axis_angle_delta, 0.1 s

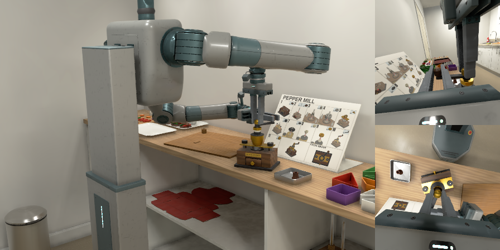R 513 -118 199, 0 0 -100, -3 100 0, 25. L 591 -142 203, -2 -100 0, -100 2 0, 22. Base. Camera -842 -1400 607, 59 78 -22, 79 -61 -3

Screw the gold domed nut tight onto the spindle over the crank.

right position: 0.0 0.1 0.0; rotation: 0.00 0.00 -1.00 29.0; gripper: 1.0
left position: 0.0 0.0 0.0; rotation: -0.61 0.73 -0.30 0.1; gripper: 0.9
base: 0.0 0.0 0.0
